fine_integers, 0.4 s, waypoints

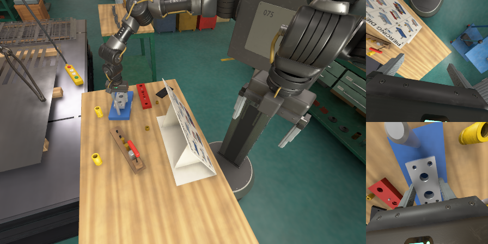R 470 -596 903, 0 -1 -100, 72 -70 1, 56. L 511 131 1317, 0 0 -100, 0 100 0, 110. Base. Camera 845 163 1635, -52 -40 -76, -67 74 6
47006,-59603,90300,28880,12202,-9,5583,51119,13110,131724,16,-31372,-10,11000,0,0,0

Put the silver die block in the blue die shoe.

46783,-59651,90095,28873,12197,3,4582,51057,13219,131742,16,-31378,4,11000,1,0,-5
